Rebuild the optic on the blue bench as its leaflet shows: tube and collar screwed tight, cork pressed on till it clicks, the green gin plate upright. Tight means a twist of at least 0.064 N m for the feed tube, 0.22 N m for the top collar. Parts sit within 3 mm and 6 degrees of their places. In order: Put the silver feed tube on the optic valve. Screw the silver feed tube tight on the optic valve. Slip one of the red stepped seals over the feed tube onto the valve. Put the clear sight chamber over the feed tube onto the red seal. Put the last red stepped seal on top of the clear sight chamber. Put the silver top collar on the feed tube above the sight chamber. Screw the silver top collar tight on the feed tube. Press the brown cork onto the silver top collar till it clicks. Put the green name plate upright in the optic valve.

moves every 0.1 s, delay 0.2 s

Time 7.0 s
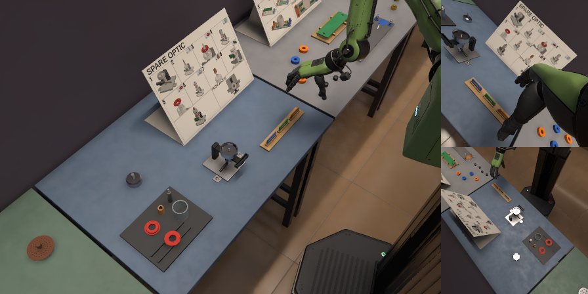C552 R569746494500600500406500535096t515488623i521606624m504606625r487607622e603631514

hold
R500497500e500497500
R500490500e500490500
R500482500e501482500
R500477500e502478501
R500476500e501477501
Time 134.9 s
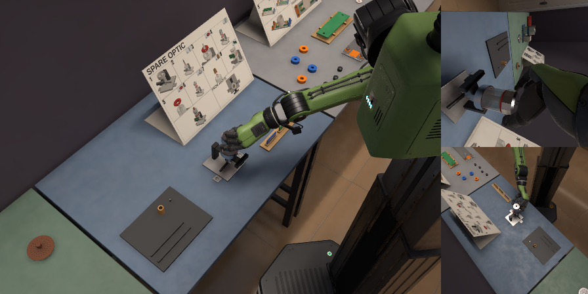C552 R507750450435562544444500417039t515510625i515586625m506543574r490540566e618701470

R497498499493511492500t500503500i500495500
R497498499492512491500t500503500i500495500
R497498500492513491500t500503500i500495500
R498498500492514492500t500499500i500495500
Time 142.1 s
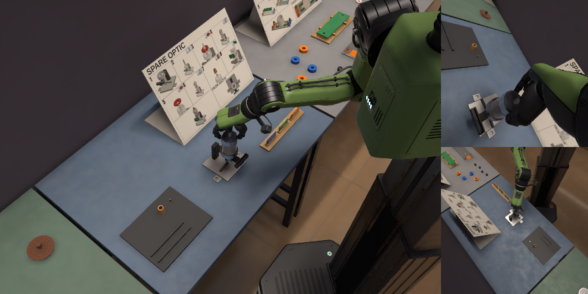C552 R506750451501599512401500510029t510515624i515575625m506544564r490542557e599709466

R501500503491515502500
R501500503493512502500
R501499502495508501500t511523496i502477495
R500499502497505501500
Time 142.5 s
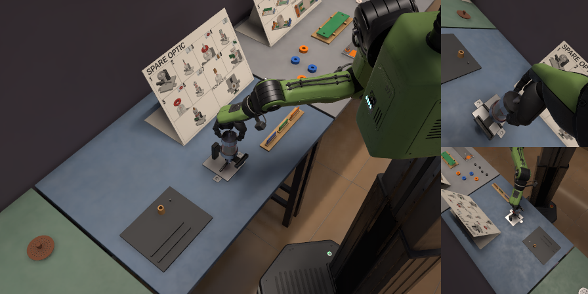C552 R506750451499600498405500531029t510516624i515575625m506545563r490543556e600708468

R500500502499502500500
hold
hold
R500499501t508518497i501483496
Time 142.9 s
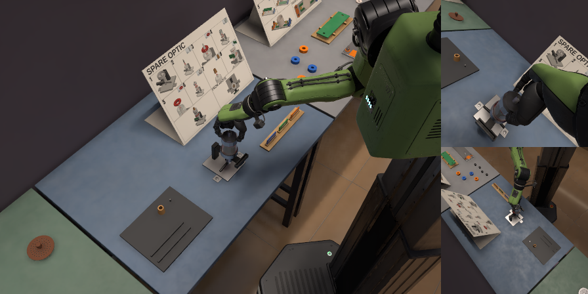C552 R506750451498600495407500536029t511516624i516575625m506545563r490543556e600707469

Rt503506499i500494499
Rt500499500i500501500
Rt500498500i500502500
R500499500502498499500t500497500i500503500
R499500499504494498500t500496500i500503500
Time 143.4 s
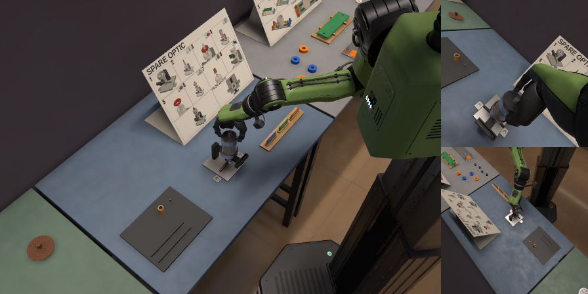C552 R506750451498600495407500536031t511515624i516577625m506545563r490543556e600707469

R499500498507489498500t502496500i500505500m500499505r500498504
R499500498509486498500t503498500i499503500m500499506r500497506
R499500498509485498500t503499500m500500506r500498508
R500500498509485498500m500500506
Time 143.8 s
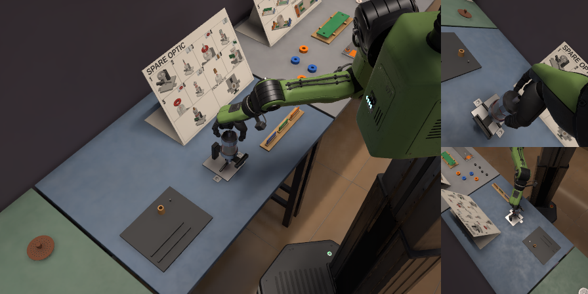C552 R506750451501600505403500523038t513511624i516583625m506544567r490541559e600708468

R501500498509485499500t501500500m500499505r500500504
R500500498509485499500
R500500498507488500500m500500502
R500500498504492500500
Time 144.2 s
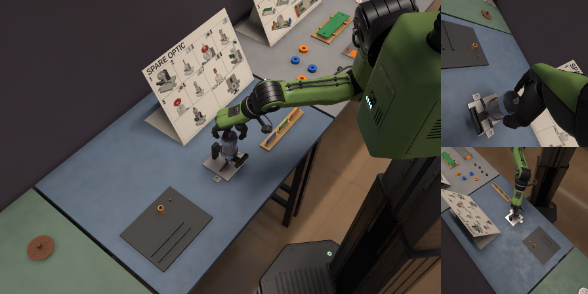C552 R506750451500599517400500503037t514510624i515583625m506543573r490540565e600709467

R501501499502496500500
hold
hold
Rt501505500i500495500
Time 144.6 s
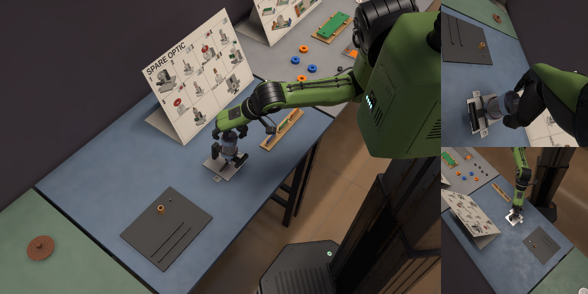C552 R506749451498597522400500493038t514511624i515583625m506544574r490540566e600709466

hold
Rt500505500i500495500
Rt500499500i500495500
Ri500495500
Rt501505500
Rt501515499i501487498m500500498r500501498
Rt502523496i503479495m500500497r500500497
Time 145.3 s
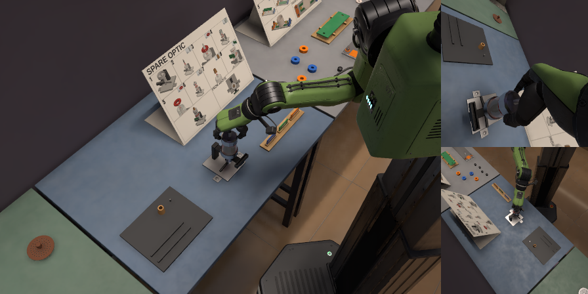C552 R506749451498597522400500493032t515513624i515577625m506544574r490540566e600709466

R500500500t502523496i503478495m500500497r500500497
Rt502524495i503476494m500500497r500500497
Rm500500497r500500497
Rm500500497r500500497
Rm500500497r500501497
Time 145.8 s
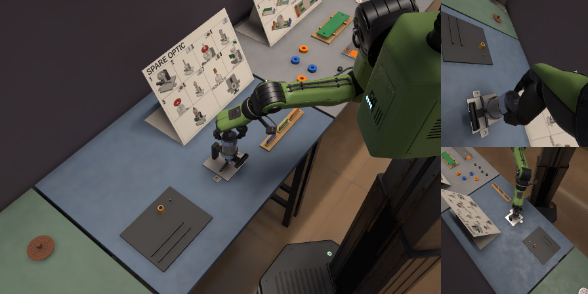C552 R506750451498597522400500493029t515516624i515575625m506544570r490540562e600709466

hold
R500500500498503500500m500500497r500501497
R500500501496507500500
R499500501493511500500
